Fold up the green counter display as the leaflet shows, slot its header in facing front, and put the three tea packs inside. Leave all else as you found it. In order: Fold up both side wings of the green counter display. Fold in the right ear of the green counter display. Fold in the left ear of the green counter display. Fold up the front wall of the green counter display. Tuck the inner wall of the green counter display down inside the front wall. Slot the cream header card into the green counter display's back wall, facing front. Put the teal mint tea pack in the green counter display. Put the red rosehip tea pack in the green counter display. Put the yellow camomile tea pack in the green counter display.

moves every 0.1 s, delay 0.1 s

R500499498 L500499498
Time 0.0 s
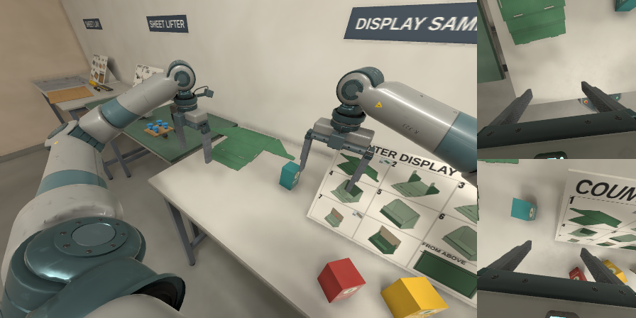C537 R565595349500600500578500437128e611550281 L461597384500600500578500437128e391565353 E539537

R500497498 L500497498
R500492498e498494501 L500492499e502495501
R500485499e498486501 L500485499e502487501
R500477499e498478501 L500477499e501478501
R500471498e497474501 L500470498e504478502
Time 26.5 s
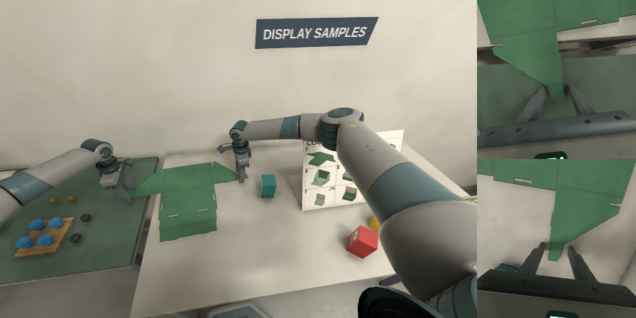C545 R503671391500600500479500598059e571572350 L380671364500600500520500402060e359586283 E489545

R501501499500500500493 L501501500500500500493
L501501499500500500493
R501501498500500500493
L501501499500500500493
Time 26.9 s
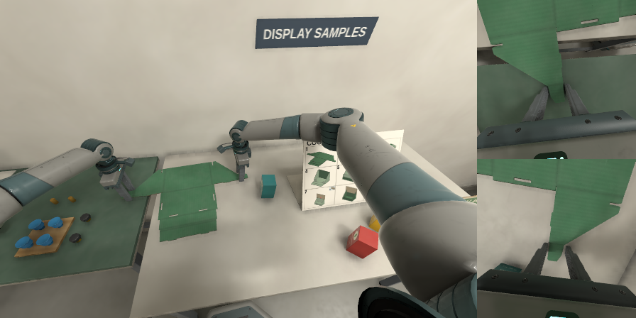C545 R503671391500600500479500598038e571572350 L380671364500600500520500402046e359586283 E489545

R501501498500500500493
L501501499500500500493
hold
hold
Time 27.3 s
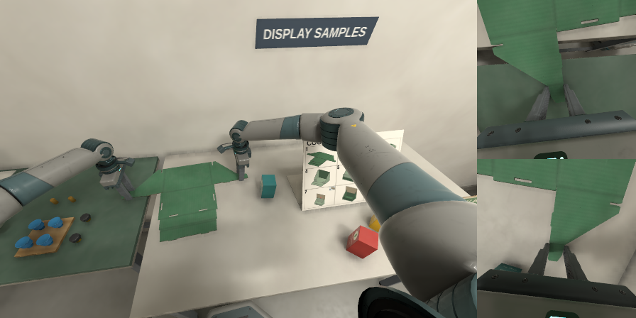C545 R503671391500600500479500598036e571572350 L380671364500600500520500402037e359586283 E489545

R501501498500500500493
R501501498500500500504 L501501499500500500493
L501501499500500500504
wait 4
R501496499500500499500 L501495499500500501500
R500489498500500497500 L502489499500500502500
R499479498501500495500 L503478500499500505500e502487508
R496469498501500494500 L505468500499500506500
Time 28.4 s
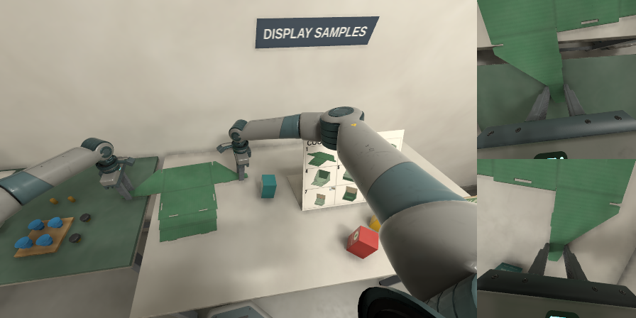C545 R503669390502600500479500598036e571571349 L380669364499600500521500402036e359585283 E489545

R492463497501500493500 L510462501499500507500
R487460496501500492500 L515460502498500508500
R482460494501500492500e468475504 L521460504498500508500
R477461494501500491500 L525461505498501509500
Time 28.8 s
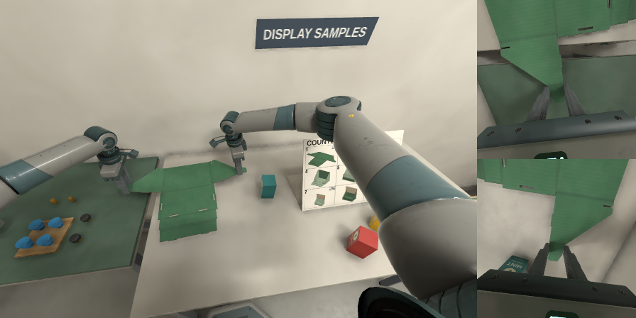C545 R501658390511599502480500598036e567565351 L382658364489599498521500402036e359579286 E489545

R474463493502499491500 L528463505498501509500
R470466492502499491500 L531467506498501509500
R467471491502499492500 L535471506498501508500
R465475491502499492500 L537474507498501508500
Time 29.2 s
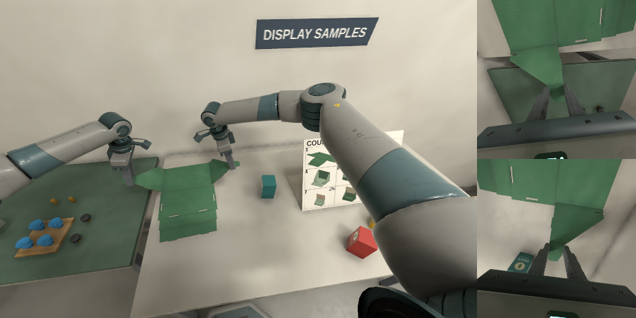C545 R492647388523597504480500598036e554557352 L391647366478597496521500402036e364574293 E489545

R466480491501499493500 L537480507498501508500
R469485492501499494500 L533485506498501507500
R479491494 L523491504
R490497497 L511496501
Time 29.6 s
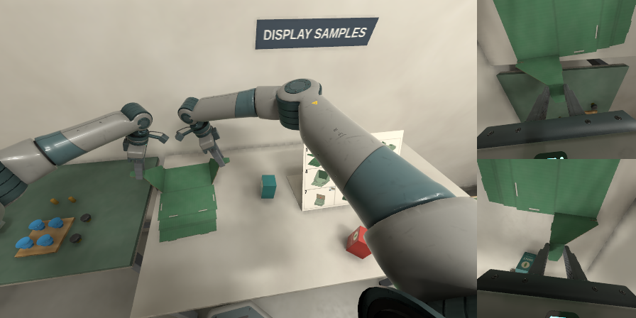C545 R482640386531595506480500598036e538554350 L402640369469595494522500402036e373571302 E489545

R506502500500499502500e506501502 L495502498500501498500
R519508503499499504500e523502505 L483507495501501496500e486501488
R529514505499499506500e537505506 L474513493501501494500
R532518506498499507500e540510506 L471518492501501493500
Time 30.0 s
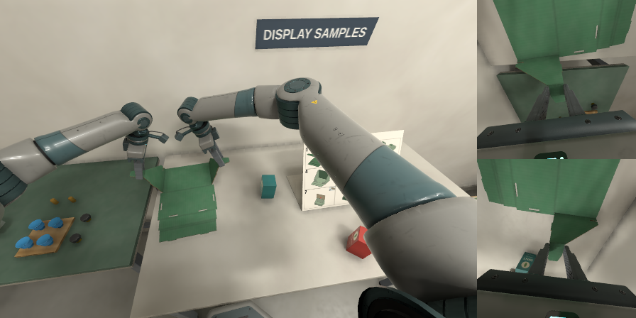C545 R484641386530595506480500598036e538553350 L399641368471595494521500402036e373571302 E489545

R532523506498499508500 L470522492501501492500
R530525505498499508500 L472525493501500492500
R524523504498499507500 L478524494501500493500
R518519503499500505500 L485520495501500495500
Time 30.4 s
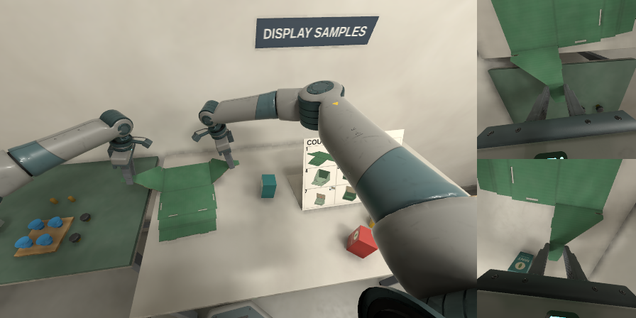C545 R494647389521598505479500598036e553555352 L389647366479598496521500402036e365573294 E489545

R510512501499500503500 L492513497
hold
R502501499
hold
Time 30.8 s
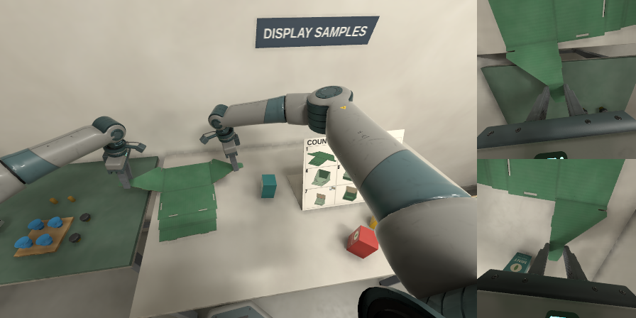C545 R497651389518598504479500598036e559559352 L385651365482598496521500402036e362575290 E489545

hold
R501499499499500500522 L503499499500500500522
hold
L502499499
hold
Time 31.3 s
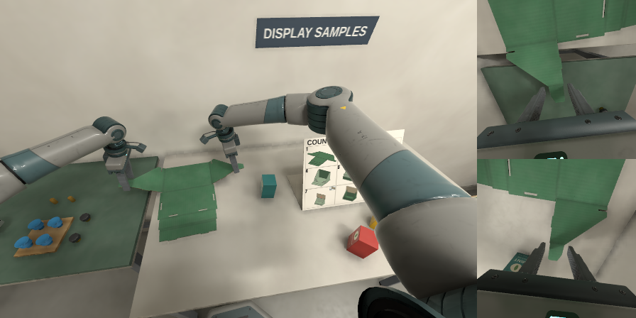C545 R497652389518598503479500598058e559559352 L386652365482598496521500402058e362576290 E489545

R501496499500502501492 L501495499500498499492
R501490499500506502500 L501489499500495498500
R501485499499511503500 L501485500500489497500
R500484499498517504500 L502484500500483496500
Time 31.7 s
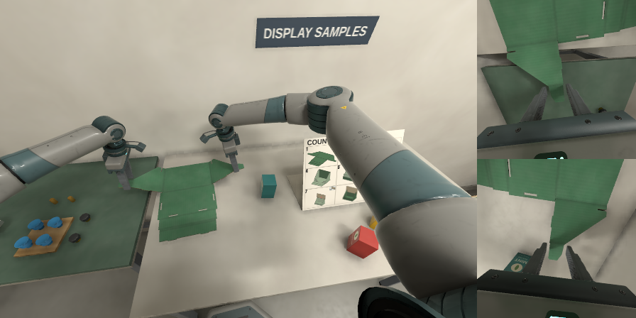C545 R497651389517598503481501598050e560558352 L386651365483599496523500403050e362575290 E489545

R499486500497521505500e501497500 L503486501499479494500
R498489502497523505500 L503488503499477494500
R497491505497523506500 L503490505499477493500
R496493506497523506500 L503492508500477494500
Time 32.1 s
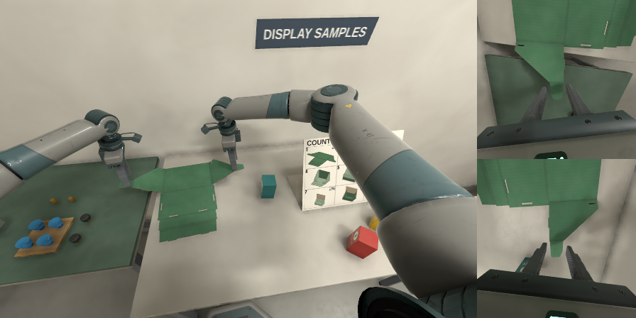C545 R497647389512599497503503600050e561558352 L386647366490599492543497410050e362575291 E489545

R495494509497523506500 L503493510500477494500
R493495510497523506500 L504494513500476494500
R492496511496523506500 L504496513499476494500
R492497511497524506500 L504497514499476494500
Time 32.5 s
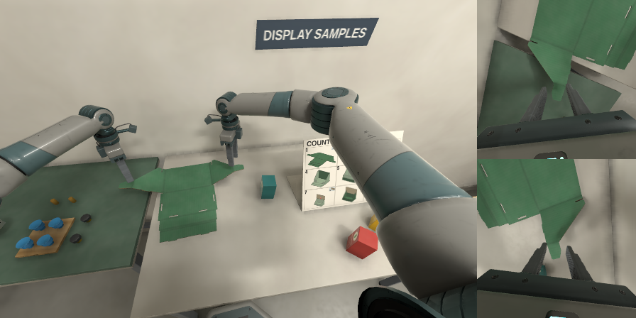C545 R495645392504600491529507595050e562559352 L387645369500600491566493425050e364575293 E489545

R493498510497524506500 L503499512499477494500
R493499509497524506500e496506500 L504499512500477494500
R494501508497523506500 L504500510500477494500
R494501507497523505500 L504501509500477494500e505503504
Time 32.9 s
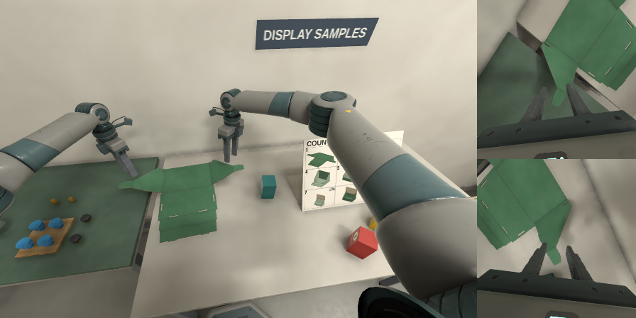C545 R492645396494599487554514583050e561562351 L388645374510599490583486446050e367576295 E489545

R494503506497523506500 L504503508500477493500
R494504505497523506500 L504504507500476493500
R495505504497524506500 L504505505500476493500
R496507502497523506500 L504506504500476494500
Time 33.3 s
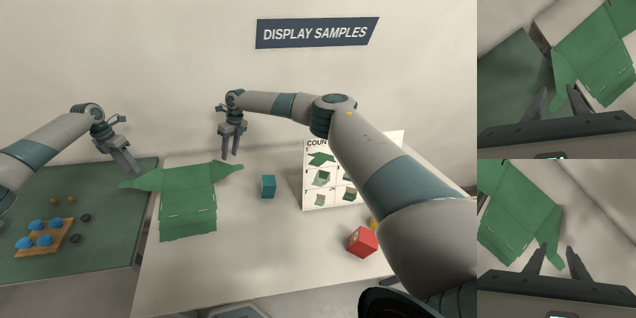C545 R489646399484598486573521565050e563563351 L389645377520598494593479470050e367577295 E489545

R496509500497523506500e509509499 L504508502500477494500
R497511499497523506500 L504510501500477494500
R497512499497524506500 L505512500500477494500
R497514498497524506500 L505514500499477493500
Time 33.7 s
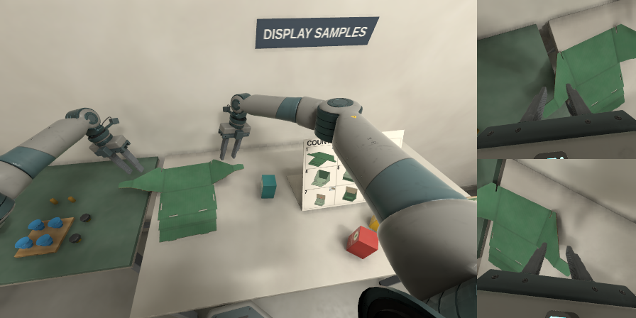C545 R488648399474596488586528543050e567566351 L390648378528596500596472496050e366581292 E489545

R496517498497519505500 L507517501500480494500
R493523497499512503500 L509523501
R490524497 L512524501e507511502
R488522496 L514521502
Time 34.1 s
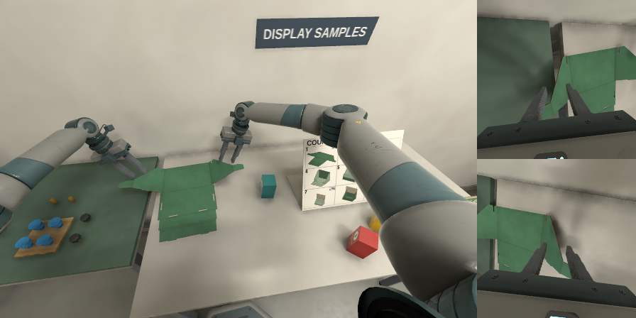C545 R486654399467594492592534521050e571570350 L391654379533594507592466519050e364586289 E489545

R487512496500500499500 L515511502500500501500
R485500495501500497500 L516500502499500503500
R484489494501500494500 L518489502499500507500
R481482494503500489500 L520481503498500511500
